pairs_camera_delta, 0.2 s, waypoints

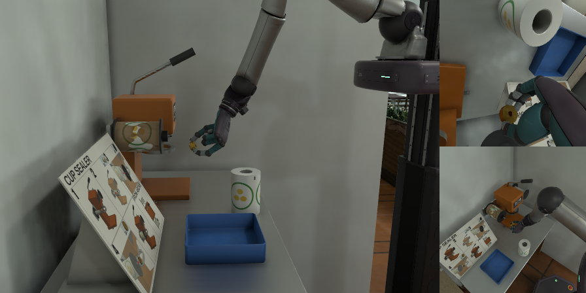R -73 -4 1238, -90 39 17, 30 87 -39, 24, tips 15 27 124, 24 66 125, 6 65 124, -10 43 56, -22 42 51. Base. Camera 476, 0 -97 -22

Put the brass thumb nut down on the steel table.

position x=+21 y=+41 z=+16 rotation rx=-16.5 ry=+20.8 rz=-17.0 grip=-14 thumb thumb_x=+1 thumb_y=+14 thumb_z=-4 index index_x=-2 index_y=-10 index_z=-3 middle middle_x=+0 middle_y=-5 middle_z=-2 ring ring_x=+0 ring_y=+0 ring_z=+0 little little_x=+1 little_y=-2 little_z=+1 | base forward=+0 left=+0 turn_left=+0.0
